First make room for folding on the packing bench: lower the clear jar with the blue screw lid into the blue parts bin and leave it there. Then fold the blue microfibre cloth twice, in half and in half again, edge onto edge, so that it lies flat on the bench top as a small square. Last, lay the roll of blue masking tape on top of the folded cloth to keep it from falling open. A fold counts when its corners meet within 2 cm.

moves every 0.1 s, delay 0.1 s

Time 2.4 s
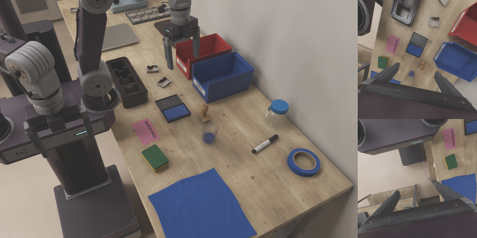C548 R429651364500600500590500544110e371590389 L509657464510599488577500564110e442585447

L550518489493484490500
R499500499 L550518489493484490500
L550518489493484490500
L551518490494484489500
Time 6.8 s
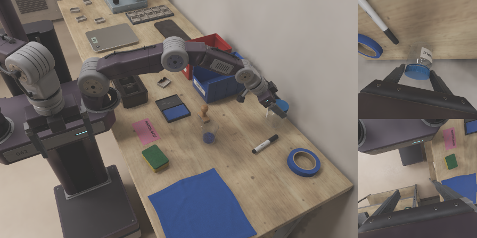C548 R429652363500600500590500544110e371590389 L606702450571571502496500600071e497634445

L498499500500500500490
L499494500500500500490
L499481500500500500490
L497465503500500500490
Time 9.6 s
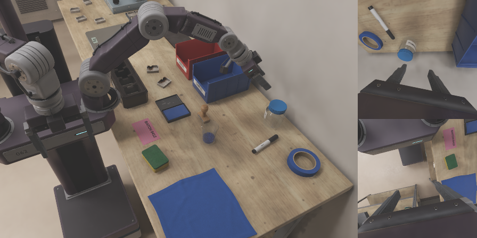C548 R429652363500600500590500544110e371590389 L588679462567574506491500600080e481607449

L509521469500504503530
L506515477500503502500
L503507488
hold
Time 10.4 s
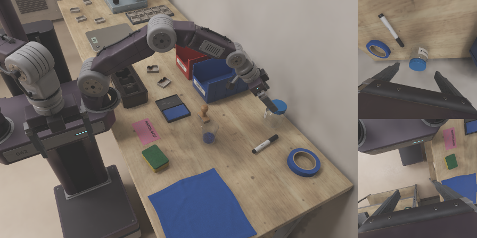C548 R428652363500600500590500544110e370590389 L592688449564576503495500600110e488615444

L509512501
L515519501
L520523501
L520523501499500500500
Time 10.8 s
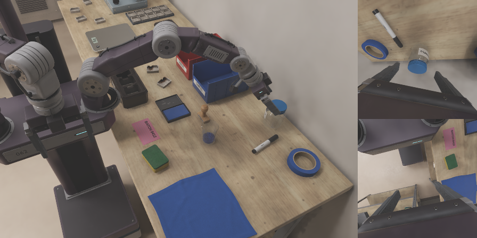C548 R429652363500600500590500544110e371590389 L597694450564577503495500600110e492620444

L516520501
L510513500
L504505500
hold
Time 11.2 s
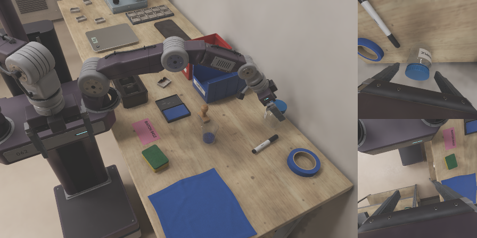C548 R429652363500600500590500544110e370590389 L603702450564577502495501600110e497634445

hold
hold
L499499500500500500460
L499499500500500500460
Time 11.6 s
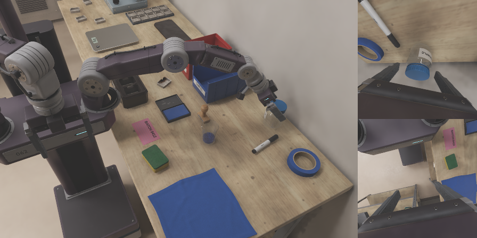C548 R429652363500600500590500544110e370590389 L603702450564577502495501600110e498635445

L498499500500500500460
L498498500500500500460
L498498500501500500490
L499499500501500499490
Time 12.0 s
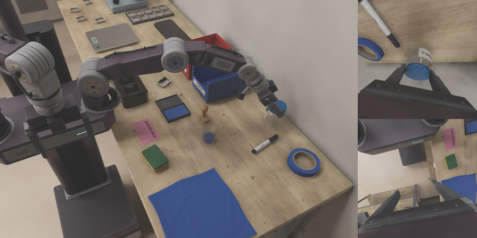C548 R429652363500600500590500544110e370590389 L604702450564577502495501600070e498635445

L498499500500500499460
L498501500499500500490
L499499500500500501490
L498488500500500501490
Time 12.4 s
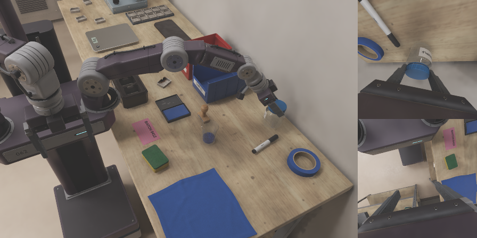C548 R428652363500600500590500544110e371590389 L603701450564576502495501600067e497634445

L496473500
L491457504
L485450510
L476454520500498500500
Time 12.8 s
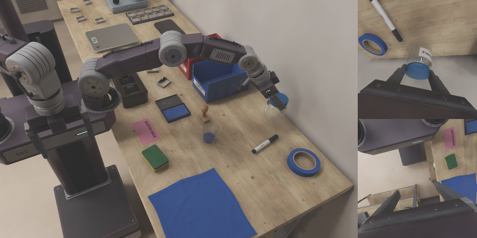C548 R429652363500600500590500544110e370590389 L602689451564577503495500600067e496629445

L468462528501495500500
L463469533501495500500
L461474536500495501500
L460478537500495501500
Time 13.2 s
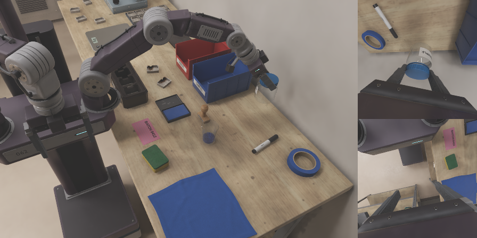C548 R429652363500600500590500544110e371590389 L589674462565576506490500600067e485611448

L459481538500495501500
L458484539500495501500
L458486539500495500500
L457490540501494500500
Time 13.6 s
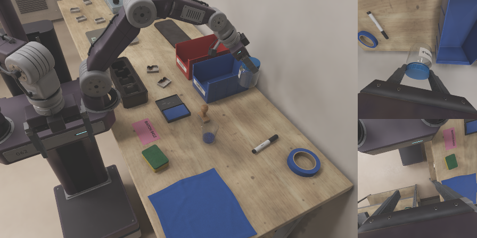C548 R429652364500600500590500544110e371590389 L573667478564576511483500599067e472599453

L457493540501494501500
L457497539500495501500
L459500538500495501500
L466501532500496500500
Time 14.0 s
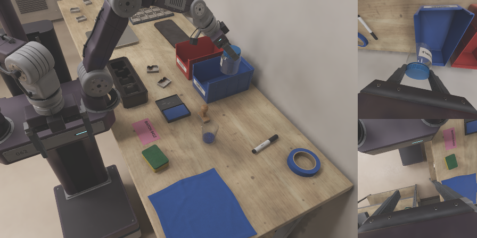C548 R428652364500600500590500544110e371590389 L555665494563576515476500597067e460592456

L475501523500496500500
L486501512
L494501504
hold
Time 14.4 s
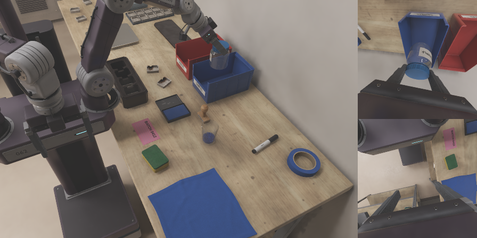C548 R428651364500600500590500544110e371590389 L547666502562576518472500596067e455591458

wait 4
L499498499
hold
hold
hold
L499512499
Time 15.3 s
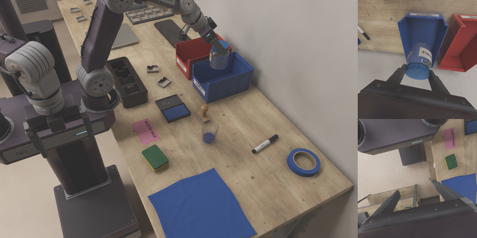C548 R428652364500600500590500544110e371590389 L547666502562576518472500596067e454591458

L499527499
L500542498
L500549498500501501500
L498548499
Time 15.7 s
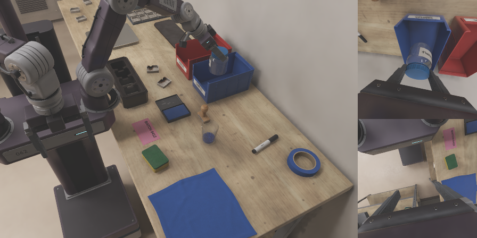C548 R428652364500600500590500544110e371590389 L547679502562576518472500596067e460594461

L497543500500500500500
L497535500
L497525500
L498517499
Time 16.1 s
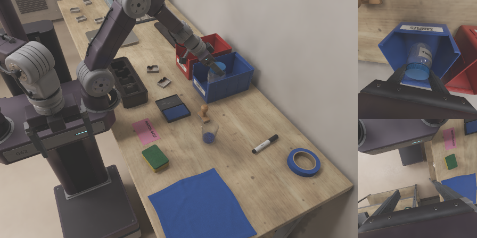C548 R429652364500600500590500544110e371590389 L547694502562577517473500596067e466599465

L499513499
L499508499
L499503499
hold
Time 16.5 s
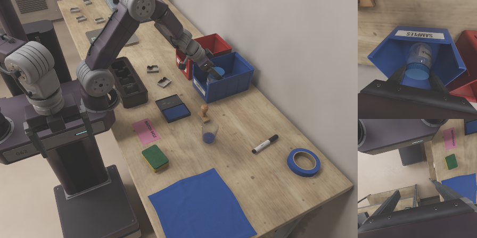C548 R428652364500600500590500544110e371590389 L547700502562576517473500596067e468601467

hold
L500499499500500500500
hold
hold
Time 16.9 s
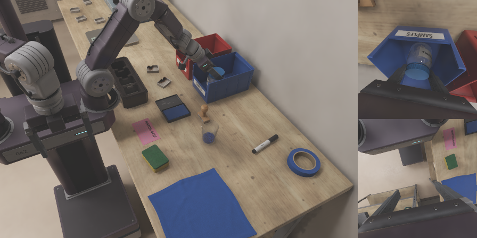C548 R428652364500600500590500544110e371590389 L547700502562576517473500596067e468601467

hold
L499499499
hold
hold
hold
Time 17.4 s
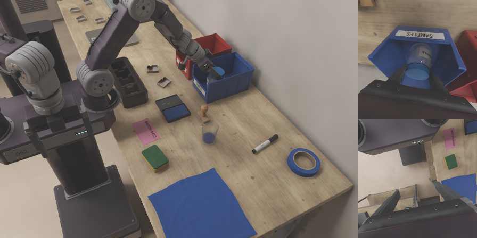C548 R428652364500600500590500544110e371590389 L547700502562576517473500596067e468601467

R499500499500500500460 L499499499500500500525
R499500499500500500460
R499500499500500500460
R499500499500500500480
hold
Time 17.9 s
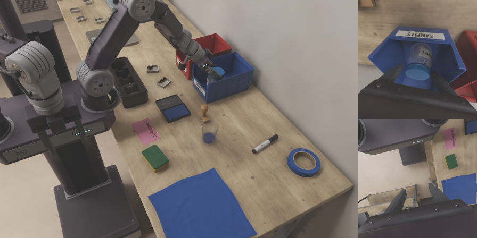C548 R428652364500600500590500544070e371590389 L547700502562576517473501596092e468601467

hold
hold
R502502499499497499500 L498492499501500500500
R507507499498493498500 L496480499
